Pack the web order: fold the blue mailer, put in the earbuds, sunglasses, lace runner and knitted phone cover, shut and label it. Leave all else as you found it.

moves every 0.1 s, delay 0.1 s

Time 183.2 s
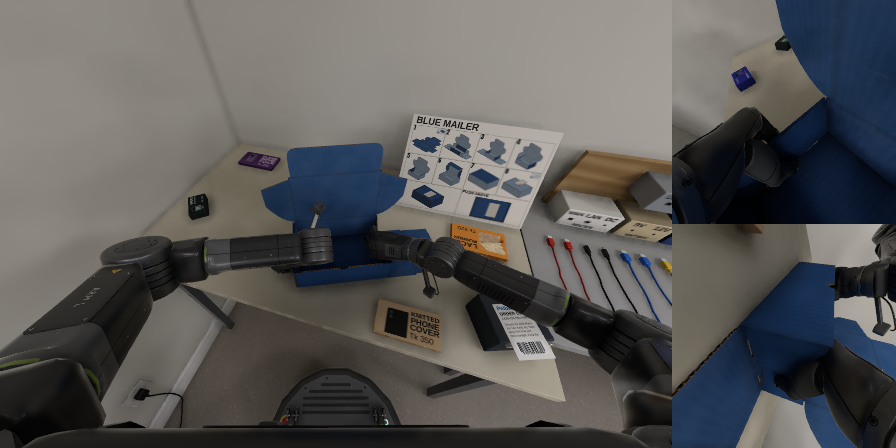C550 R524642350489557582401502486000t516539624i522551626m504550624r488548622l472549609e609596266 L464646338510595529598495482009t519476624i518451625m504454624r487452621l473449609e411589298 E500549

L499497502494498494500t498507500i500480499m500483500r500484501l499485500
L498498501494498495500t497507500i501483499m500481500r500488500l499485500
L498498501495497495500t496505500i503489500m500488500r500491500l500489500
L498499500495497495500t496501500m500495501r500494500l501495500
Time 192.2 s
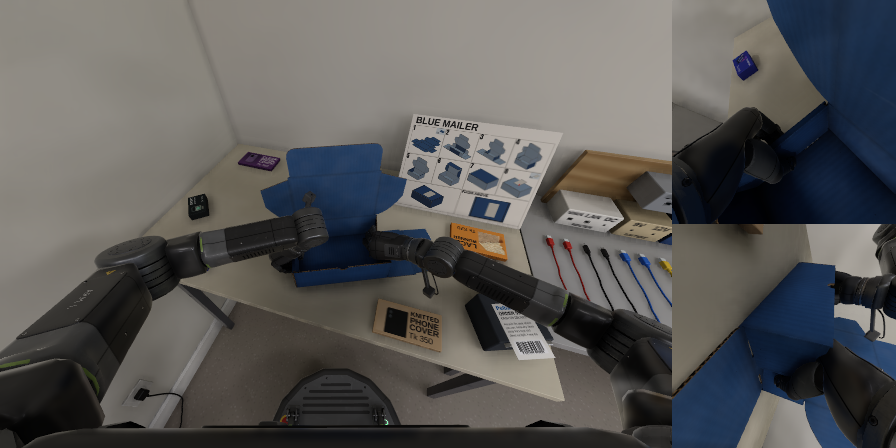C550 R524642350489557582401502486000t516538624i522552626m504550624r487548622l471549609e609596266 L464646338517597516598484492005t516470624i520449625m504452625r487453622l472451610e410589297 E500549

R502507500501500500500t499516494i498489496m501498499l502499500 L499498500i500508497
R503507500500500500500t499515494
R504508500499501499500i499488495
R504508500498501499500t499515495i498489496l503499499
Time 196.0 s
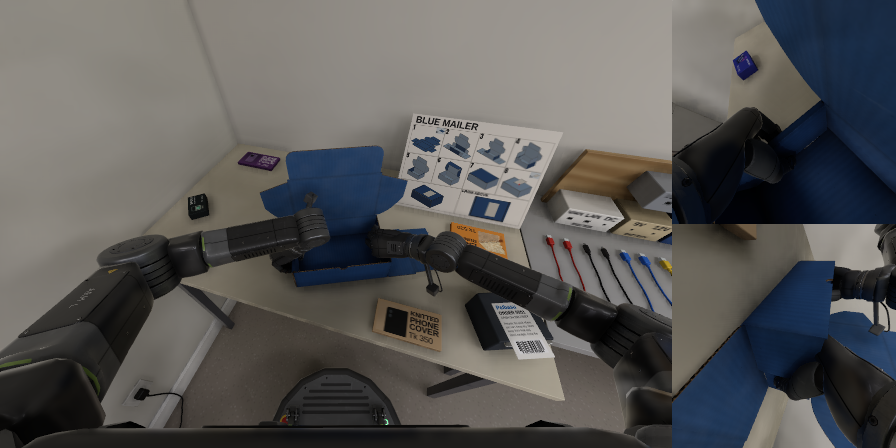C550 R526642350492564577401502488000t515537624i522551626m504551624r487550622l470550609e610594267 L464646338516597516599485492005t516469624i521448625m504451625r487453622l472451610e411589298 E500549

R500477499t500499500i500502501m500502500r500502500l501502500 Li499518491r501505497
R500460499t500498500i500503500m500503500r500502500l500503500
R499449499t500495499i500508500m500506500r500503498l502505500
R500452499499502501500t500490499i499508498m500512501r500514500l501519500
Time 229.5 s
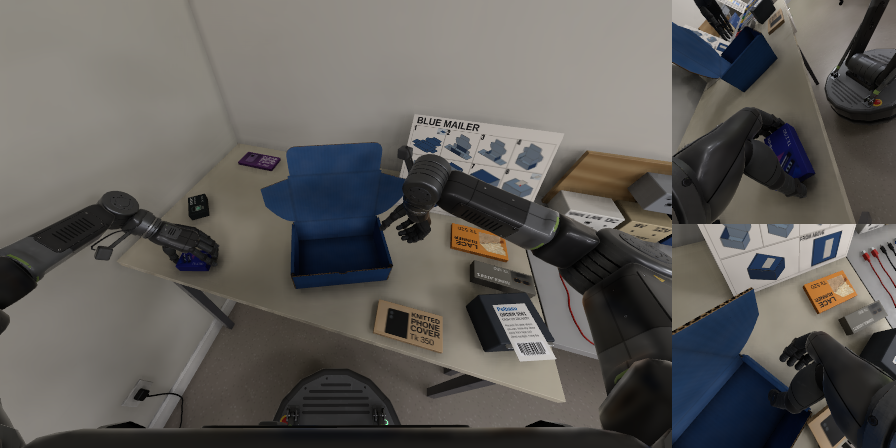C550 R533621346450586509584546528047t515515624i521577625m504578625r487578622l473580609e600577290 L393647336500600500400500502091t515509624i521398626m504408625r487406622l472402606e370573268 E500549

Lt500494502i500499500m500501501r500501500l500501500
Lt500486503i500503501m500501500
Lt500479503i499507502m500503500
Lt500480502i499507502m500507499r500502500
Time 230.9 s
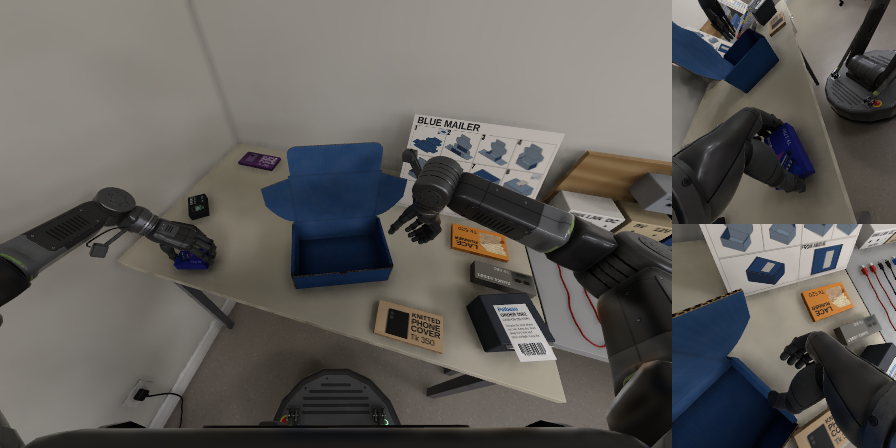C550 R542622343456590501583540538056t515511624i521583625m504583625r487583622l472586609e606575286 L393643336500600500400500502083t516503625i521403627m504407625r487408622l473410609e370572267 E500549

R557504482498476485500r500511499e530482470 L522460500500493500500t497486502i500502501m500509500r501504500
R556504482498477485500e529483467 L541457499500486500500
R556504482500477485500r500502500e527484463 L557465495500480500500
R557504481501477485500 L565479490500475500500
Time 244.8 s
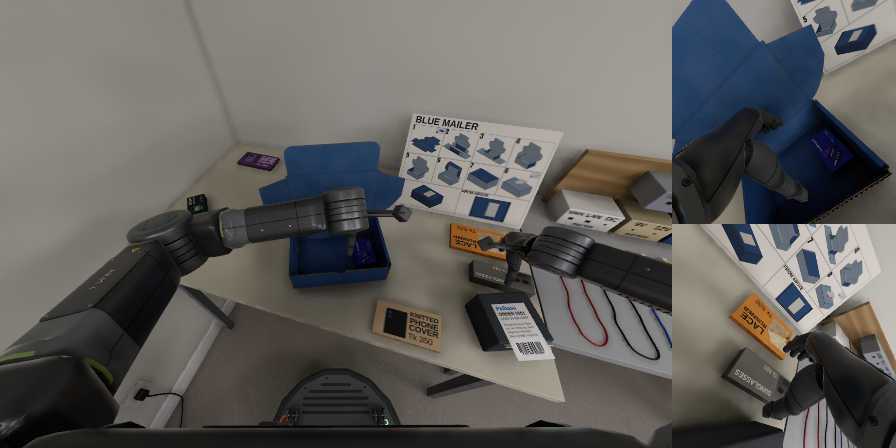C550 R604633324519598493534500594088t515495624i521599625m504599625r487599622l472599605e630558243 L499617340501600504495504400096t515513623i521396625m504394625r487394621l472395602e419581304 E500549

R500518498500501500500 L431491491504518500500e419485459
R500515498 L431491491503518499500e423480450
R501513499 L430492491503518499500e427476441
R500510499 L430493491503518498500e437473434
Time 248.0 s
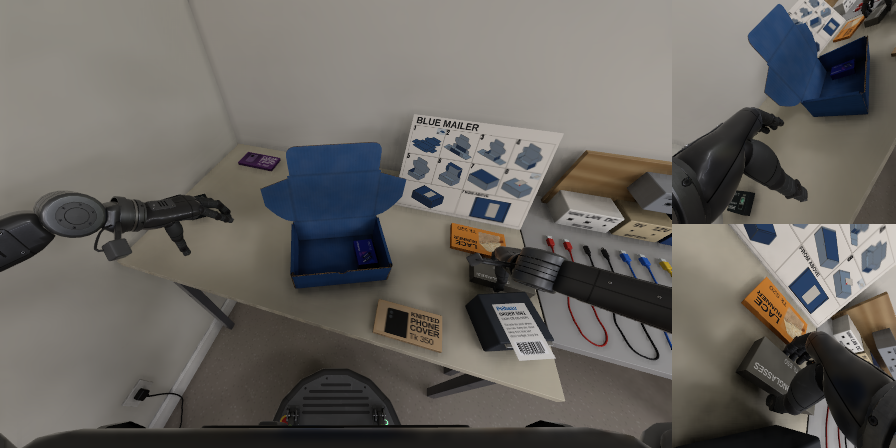C550 R606646323519598493535500594061t515509624i521584625m504586625r487590622l473589609e630562247 L419608331515598515431521430096t515513623i521396625m504394625r487394621l472395602e358555242 E500549

Rt500505500i500495500m500495500r500495500l500495500
Rt500499500i501500500m500495500r500495500l500496500
Rm500495500r500495500l500495500
Rt500506500i500497500m501500500r500493500
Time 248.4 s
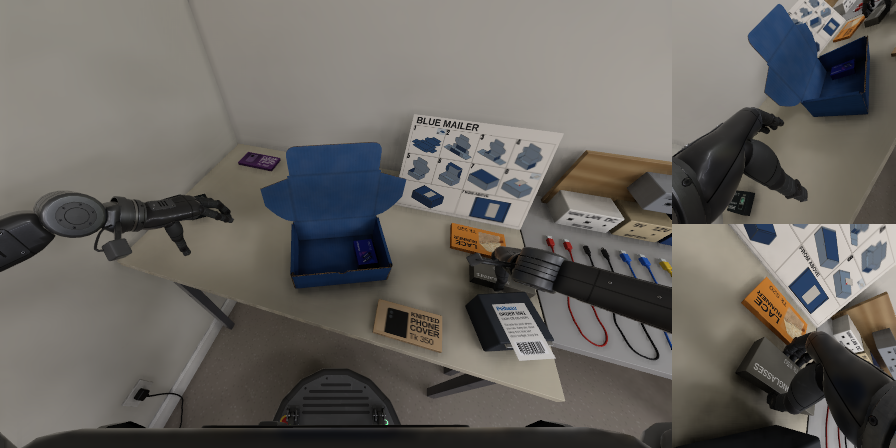C550 R606646323519598493535500594056t515510624i521582625m504581625r487583622l473583609e630562247 L419608331515598515431521430096t515513623i521396625m504394625r487394621l472395602e358555242 E500549

Rt500515499i499493500m500499500l500497500
Rt501521498i499491500m500498500r500498500
Rt501519498i500492499m500497499r500498499
Rt500519498i500490499m500495499l500498500
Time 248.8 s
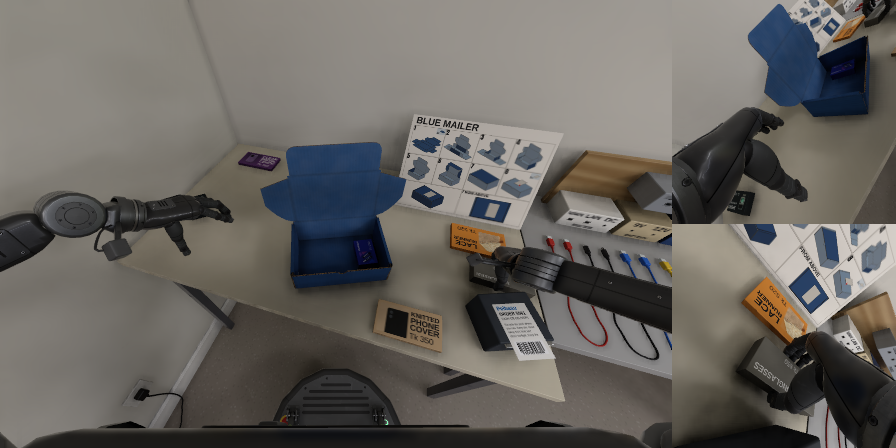C550 R606646323519598493535500594054t516513624i521581626m504582625r487581622l473579609e630562247 L419608331515598515431521430096t515513623i521396625m504394625r487394621l472395602e358555242 E500549

Rt500518498i500489499
Rr501497500
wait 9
R499485500
R499470500
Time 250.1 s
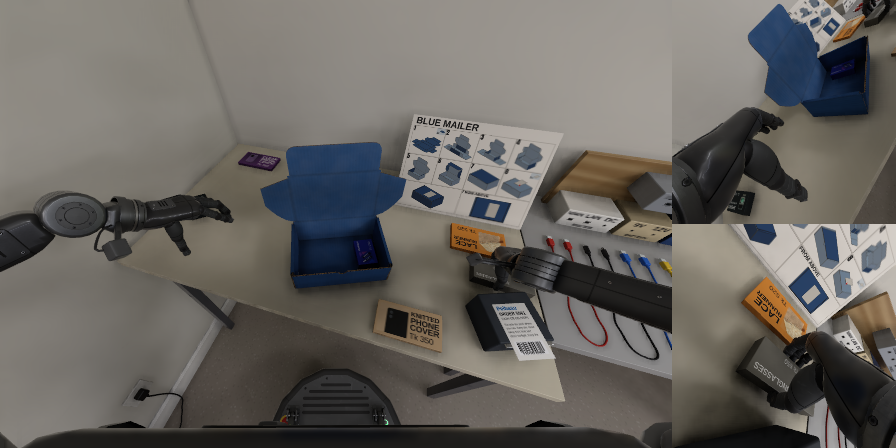C550 R606646323519598492535500594053t516513625i521581626m504581625r488581622l473577609e630562247 L419608331515598515431521430096t515513623i521396625m504394625r487394621l472395602e358555242 E500549

R500461501
R498461501
R486452503500498500500
R469446504500496500500
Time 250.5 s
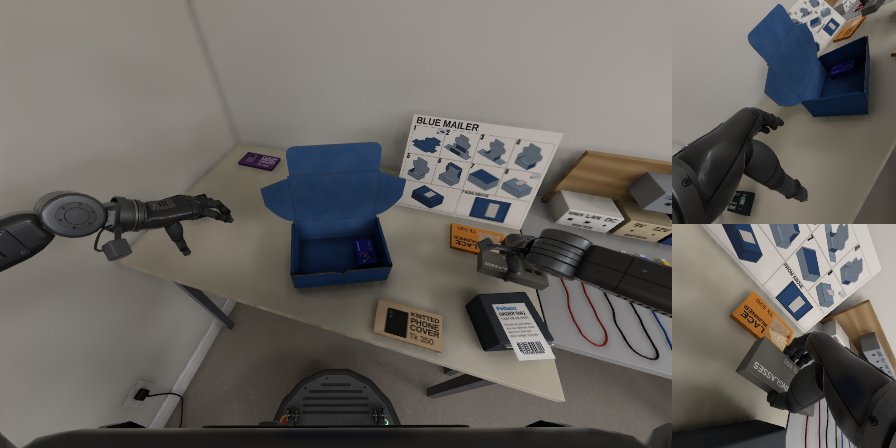C550 R605631324519598493535500594053t516513625i521581626m504581625r488581622l473577609e631558244 L419608331515598515431521430096t515513623i521396625m504394625r487394621l472395602e358555242 E500549

R452453506500494500500
R440467507499493500500e490509539
R432484509499492500500t499518497e484514552
R429494510500492499500e477517559
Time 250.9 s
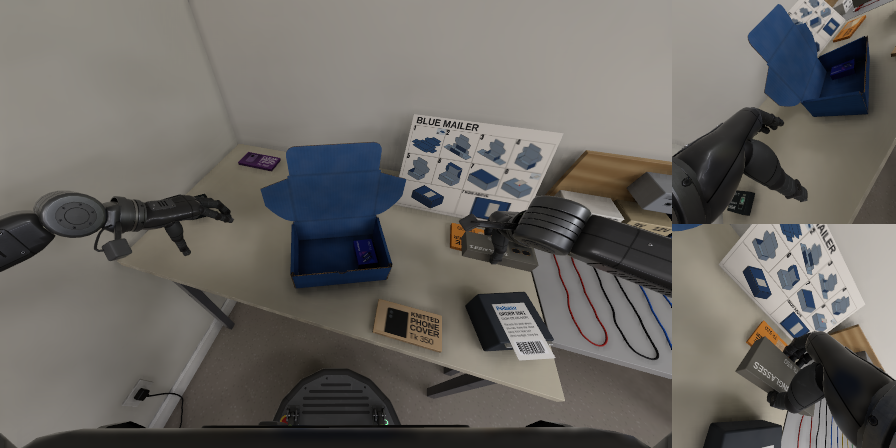C550 R585614326520598495527500596053t516513625i521581626m504581625r488581622l473577609e630559251 L419608331515598515431521430096t515513623i521396625m504394625r487394621l472395602e358555242 E500549

R427500509500492500500
R427499509500492500500
R428500508499492500500
R428499508500492500500e450513555
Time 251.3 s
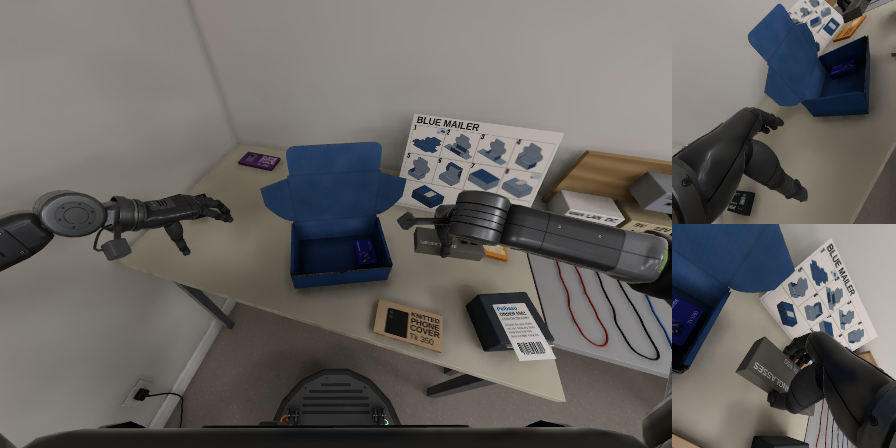C550 R555613330521598497516500599053t515513624i521580626m504581625r488581622l473577609e618566275 L419608331515598515431521430096t515513623i521396625m504394625r487394621l472395602e358555241 E500549

R427499508500492501500e446510550 L501499499
R428499509500491500500e443508544
R429499508500491500500e441507537
R430499508501491500500e440505531
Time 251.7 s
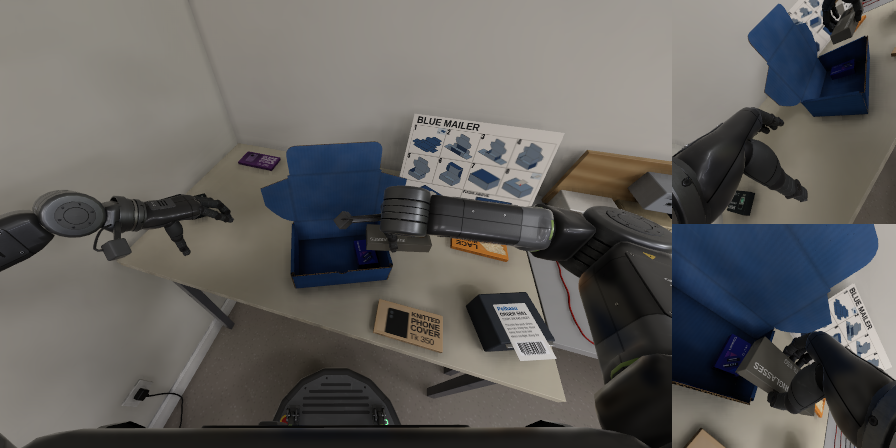C550 R526613333521598499504500600053t515513624i521580626m504581625r488581622l473577609e596571296 L420608331515598515431521430096t515513623i521396625m504394625r487394621l472395602e358555241 E500549

R430501508500491501500e439505525
R433503507500492501500e441503519
R440508506500494501500e446504513
R451513505501496501500e454505507
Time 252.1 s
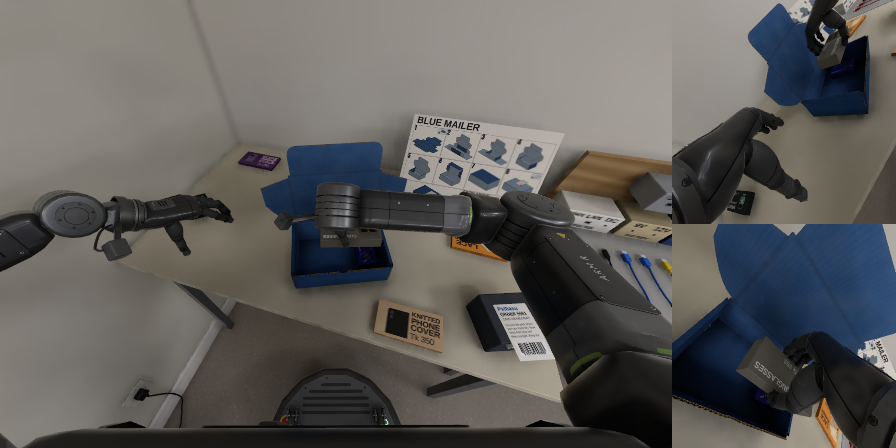C550 R497614337521598501492501600053t515513624i521581626m504581625r488581622l473577609e572573307 L420608331515598515431521430096t515513623i521396625m504394625r487394621l472395602e359555241 E500549

R472510503
hold
R501500500
hold
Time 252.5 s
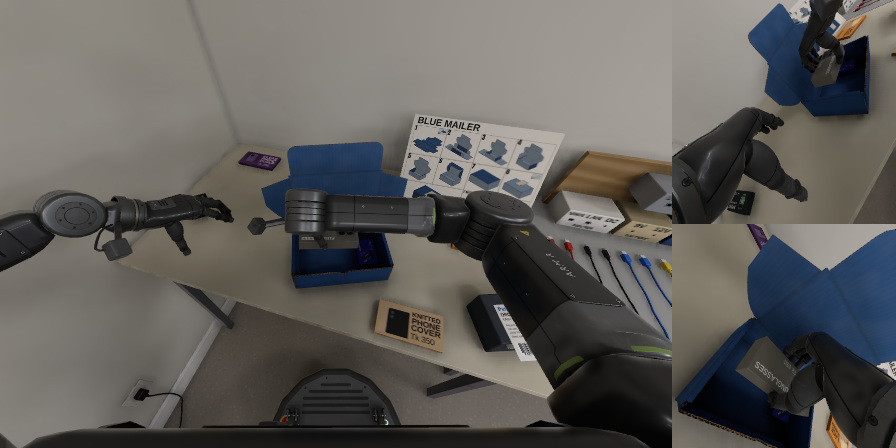C550 R487618338521598502490500600053t515513624i521581626m504581625r488581622l473577609e559574309 L420608331515598515431521430096t515513623i521396625m504394625r487394621l472395602e359555241 E500549

hold
Rt502518498r499497500
R501499499
hold
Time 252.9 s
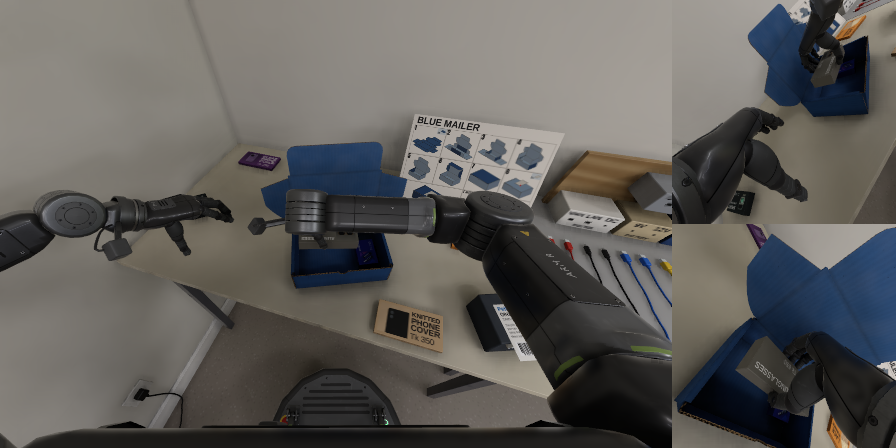C550 R487618338520598502490500600053t515513624i521581626m504581625r487580622l473577609e559574309 L420608331515598515431521430096t515513623i521396625m504394625r487394621l472395602e359555241 E500549

hold
R502499499
hold
hold
hold
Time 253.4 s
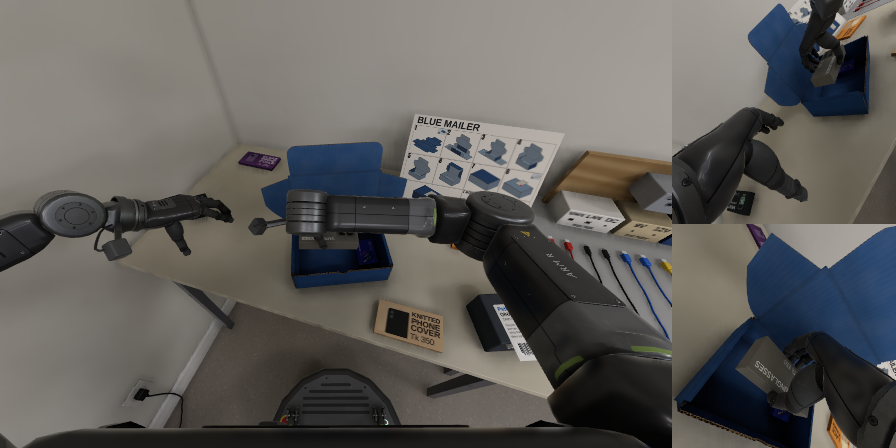C550 R487618338520598502490500600053t516513624i521581626m504581625r487580622l473577609e560574308 L420608331515598515431521430096t515513623i521396625m504394625r487394621l472395602e359555241 E500549

hold
hold
hold
hold
hold
hold
hold
hold
Rt500518497
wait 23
Rt499518498i501489499r501497500
hold
hold
hold
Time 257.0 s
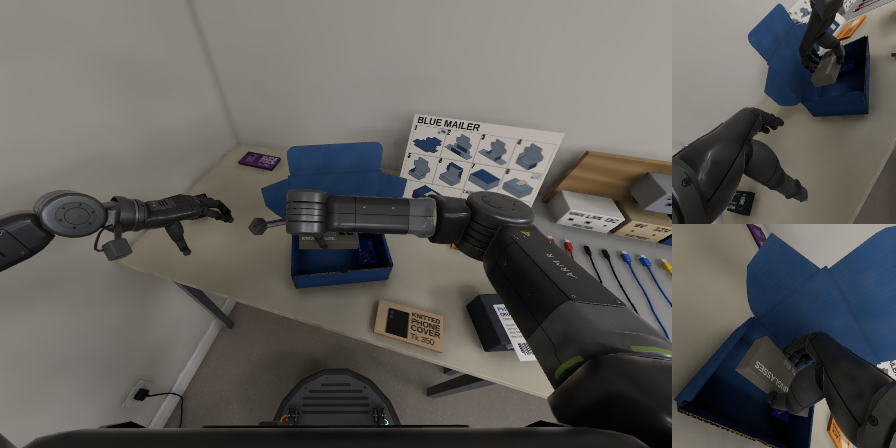C550 R487618338520598502490500600053t515513624i522581626m504581625r488580622l473577609e560574308 L420608331515598515431521430096t515513623i521396625m504394625r487394621l472395602e359555241 E500549

hold
hold
hold
hold
Rt501518497
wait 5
Rt502518498i499490499
hold
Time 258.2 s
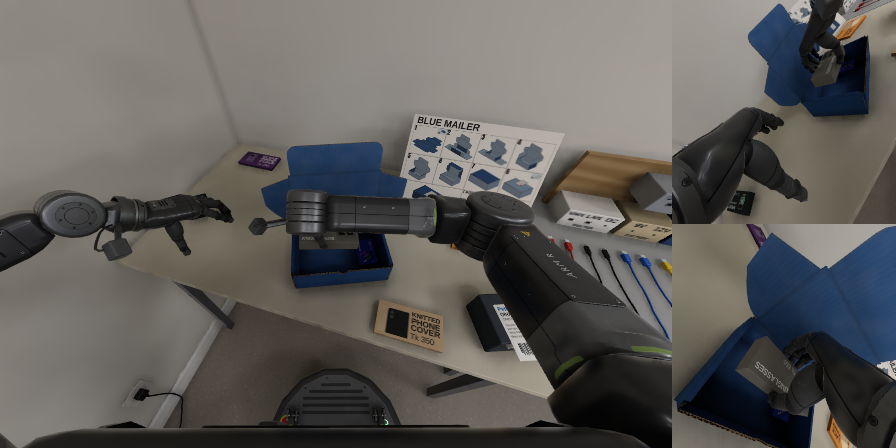C550 R487618338520598502490500600053t515513624i522580626m504581625r488580622l473577609e560574308 L420608331515598515431521430096t515513623i521396625m504394625r487394621l472395602e359555241 E500549

hold
R501501499500499500500
R498515498500495500500
R496531498500492500500
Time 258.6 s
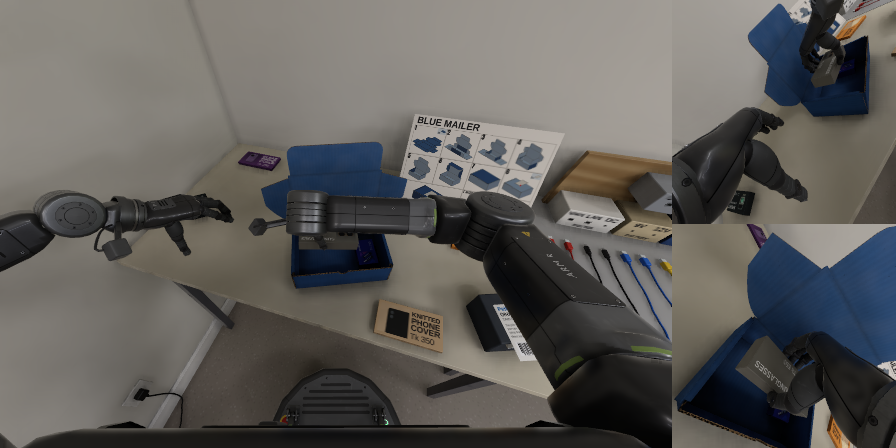C550 R487619338520598502489500599053t516513624i521581626m504581625r488580622l473577609e560574308 L420608331515598515431521430096t515513623i521396625m504394625r487394621l472395602e359555241 E500549

R497539500500494500500
R500539502
R501536502500499500500e498514495
R500532501
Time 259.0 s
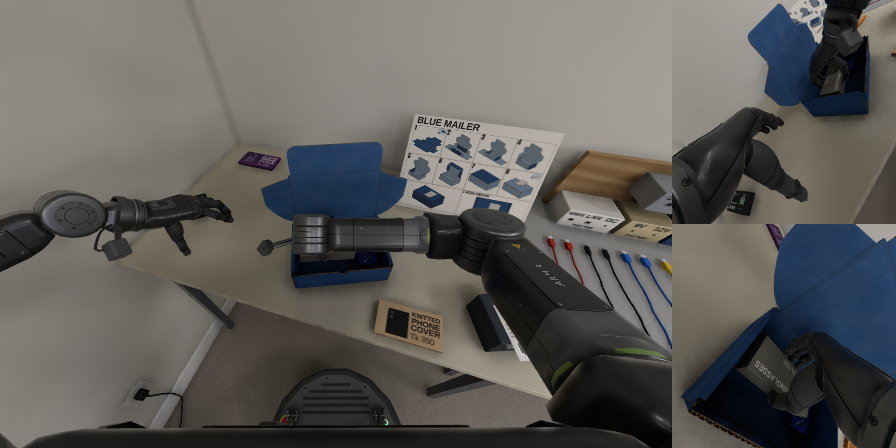C550 R486635338520598503482500598053t516513624i521581626m504581625r488580622l473577609e560581306 L420608331515598515431521430096t515513623i521396625m504394625r487394621l472395602e359555241 E500549

R500525500
R501518500
R501510499
hold
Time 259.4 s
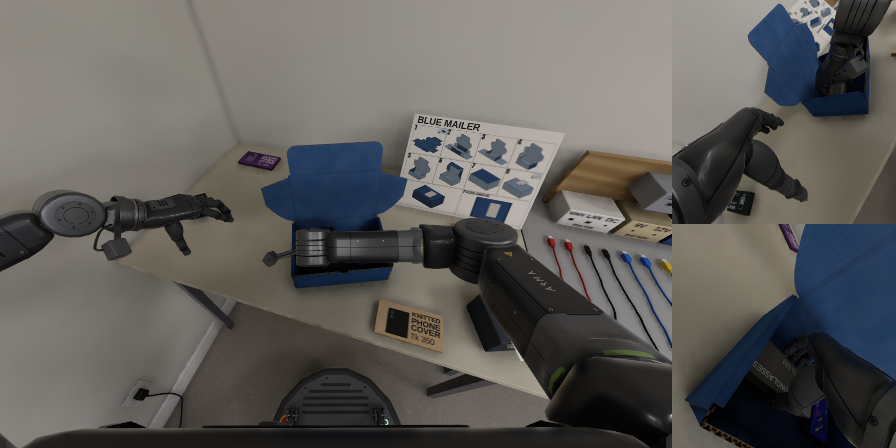C550 R486644339521598503482500598053t516513624i521581626m504581625r488580622l473577609e559586304 L420608331515598515431521430096t515513623i521396625m504394625r487394621l472395602e359554241 E500549

hold
hold
hold
R501499500
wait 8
Rt500512499i500493499m500498500r500498500
Rt500503500i500498500m500499500r500499500
Rt500499500i500501500m500501500r500501500l500501500
Rt500499500i500502500m500502500r500502500l500502500
Rt500499500i500502500m500502500r500503500l500503500
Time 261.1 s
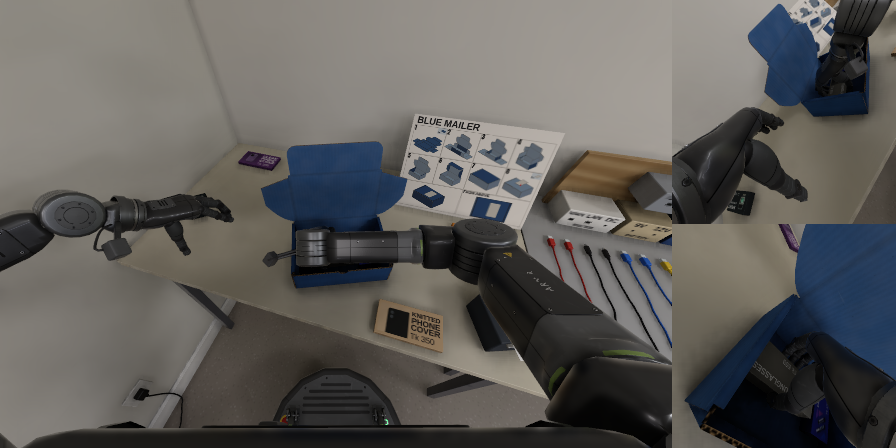C550 R486644339521598503482500598056t516511624i521582626m504581625r488580622l473578609e559586304 L420608331515598515431521430096t515513623i521396625m504394625r487394621l472395602e359554241 E500549

Rt500498500i500503500m500503500r500503500l500503500
Rt500493500i500506500m500507500r500508500l500509500
Rt499489500i500510500m500510500r500511500l500514498
Rt499492500
Rr500505499l500506498
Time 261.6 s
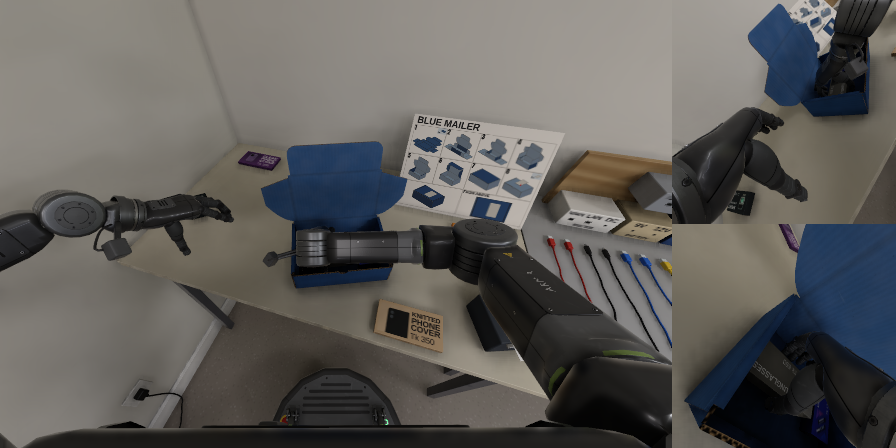C550 R486644339520598503482500598074t515502625i521591626m504591625r488591622l473591608e559586304 L420608331515598515431521430096t515513623i521396625m504394625r487394621l472395602e359554241 E500549

R501496499
R501489499
R501478499
R501463498
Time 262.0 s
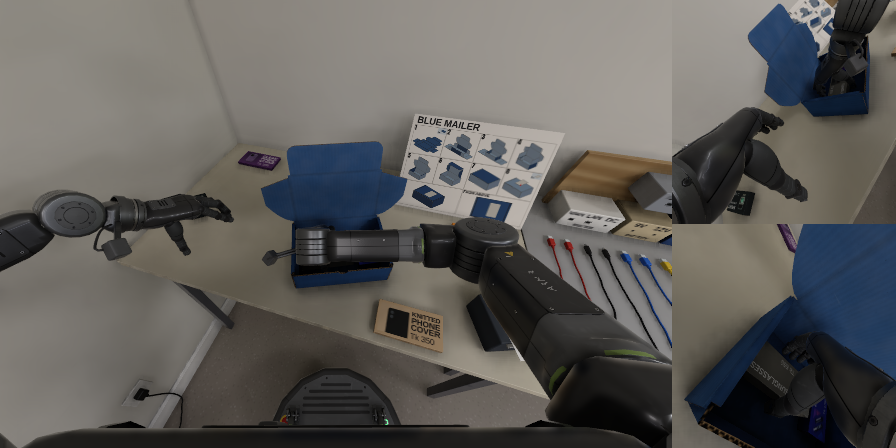C550 R486642339520598504481500598078t515500624i521593626m504593625r488594621l473595607e560585304 L420608331515598515431521430096t515513623i521396625m504394625r487394621l472395602e359554241 E500549

R501452496e501478509
R501445496e500474510
R502451496e499476508
R502470497
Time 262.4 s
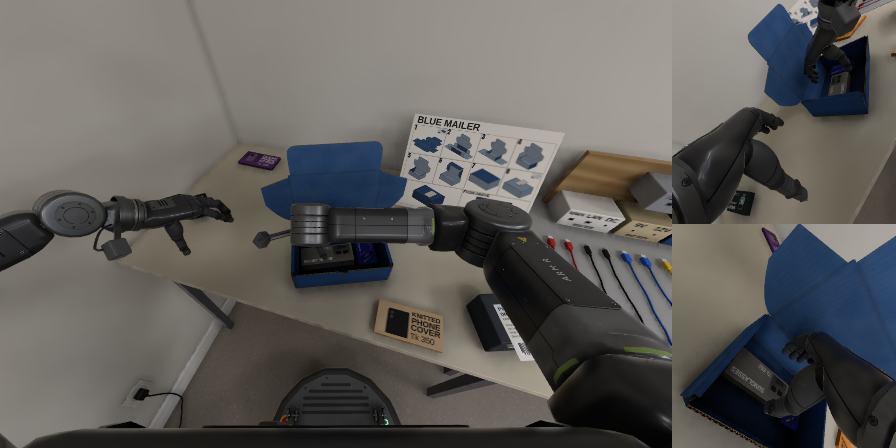C550 R486622338520598504482500598078t515500624i521593626m504593625r488594621l473595607e560578307 L420608331515598515431521430096t515513623i521396625m504394625r487394621l472395602e359554241 E500549

hold
R501499499
hold
hold
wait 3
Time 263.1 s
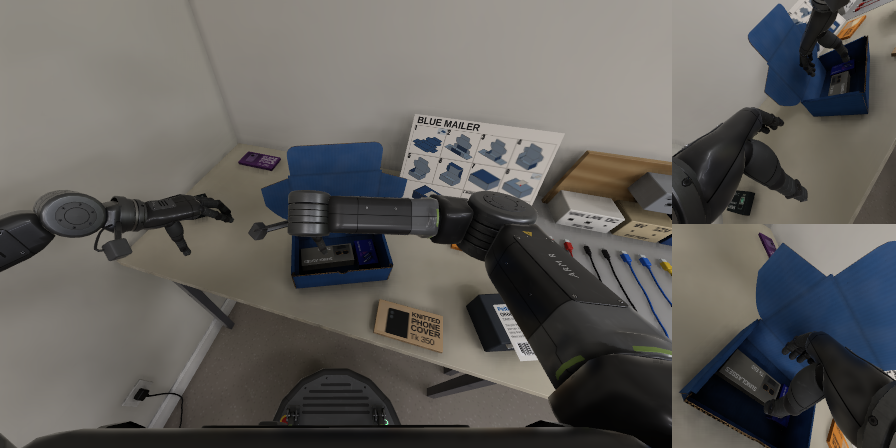C550 R486618337520598503482500598078t515500624i521593626m504593625r488594621l473595607e560574308 L420608331515598515431521430096t515513623i521396625m504394625r487394621l472395602e359555241 E500549

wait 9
R505500500t500499500i500501500m500502500r500501500l499501500
R527502504500503501500t500494500i500507500m500507500r500506500l499506498
R551504508500507503500t500493500m500508500r500507500l499506497
R565505510500508504500i499505500l500504498e558501485
R568505510500508504500e559498480
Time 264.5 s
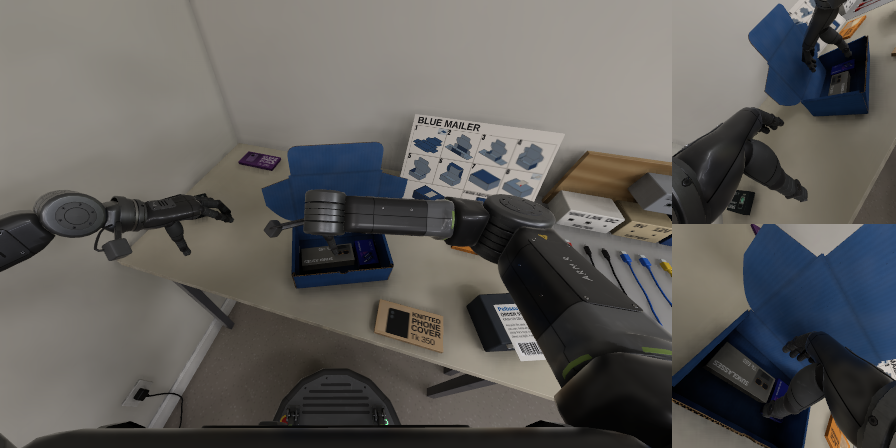C550 R496619339519598503486500599090t515494624i522600626m504599625r487599621l472598606e570575306 L420608331515598515431521430096t515513623i521396625m504394625r487394621l472395602e359555241 E500549

R568505510500508503500r500501500e556497476
R565505510500508503500e553497472
R565506509500508503500e548496470
R567505510500508503500e547494466
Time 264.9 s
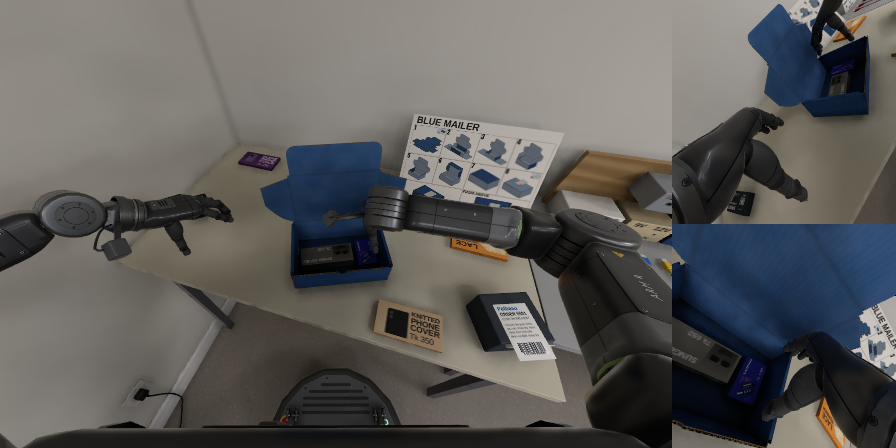C550 R522621343514599501497500600094t515493624i521601626m504601625r487601621l472600605e593574297 L420608331515598515431521430096t515513623i521396625m504394625r487394621l472395602e358554241 E500549

R567505510500508503500e542493465
R567505510500508503500e538492464
R567506510500508503500e533491465
R567506510501508503500e529490466
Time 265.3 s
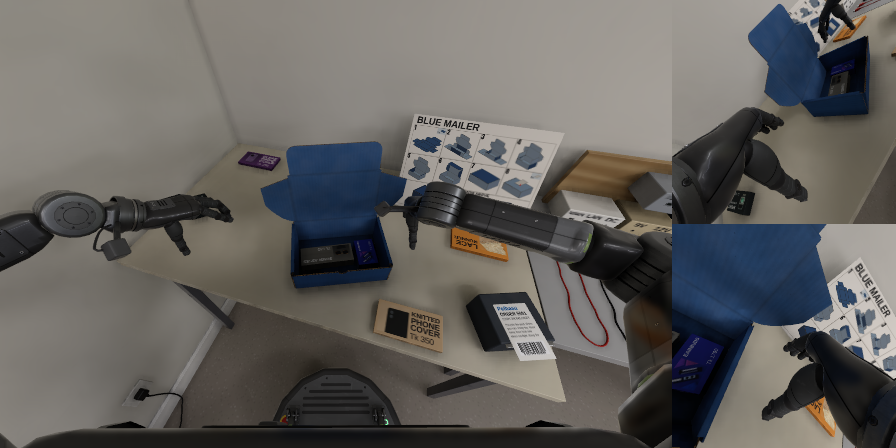C550 R549624348510600499508500600094t515493624i521601626m504601625r487602621l472600605e611572283 L420608331515598515431521430096t515513623i521396625m504394625r487394621l472395602e358554241 E500549

R565506509501508503500e525491467
R566505509501508503500e521489470
R566505510501508503500
R566505510501508503500
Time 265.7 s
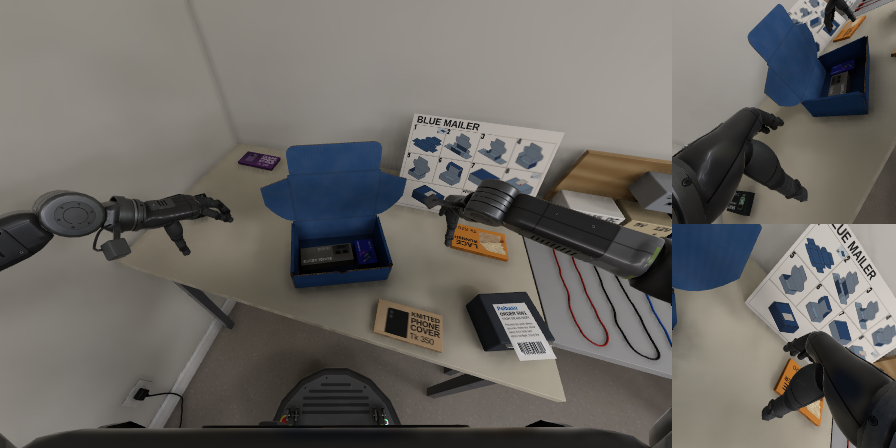C550 R576626352505600499520500598094t515493624i521601626m504601625r487602621l472600605e621567269 L420608331515598515431521430096t515513623i521396625m504394625r487394621l472395602e358554241 E500549

R567506510501509503500
R562505510501508503500
R540503506501505502500
R515500502
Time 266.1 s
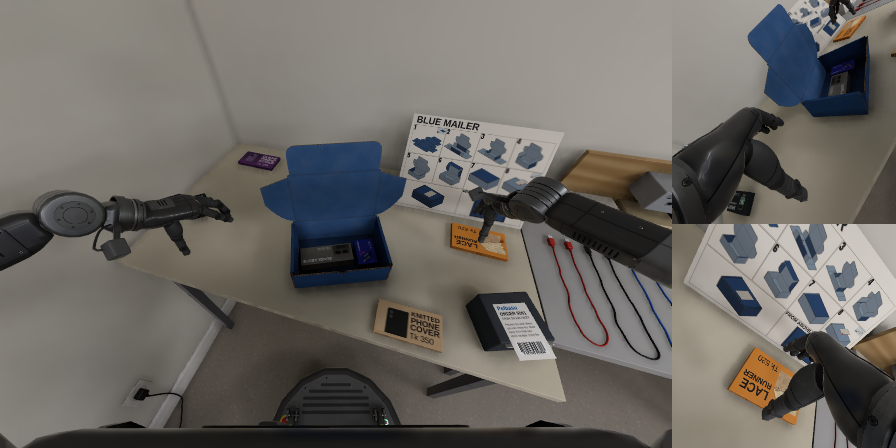C550 R602629356501600500531500595094t515493624i521601626m504601625r487602621l472600605e625565261 L420608331515598515431521430096t515513623i521396625m504394625r487394621l472395602e358554241 E500549

hold
hold
hold
hold
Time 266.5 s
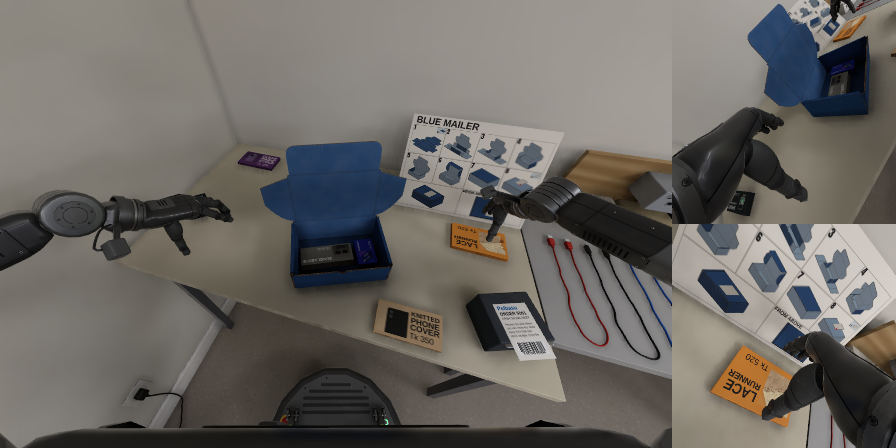C550 R606629356500600500532500595094t515493624i521601626m504601625r487602621l472600605e626565260 L420608331515598515431521430096t515513623i521396625m504394625r487394621l472395602e358554241 E500549

hold
R499500500
hold
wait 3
Rt500499500i500501499
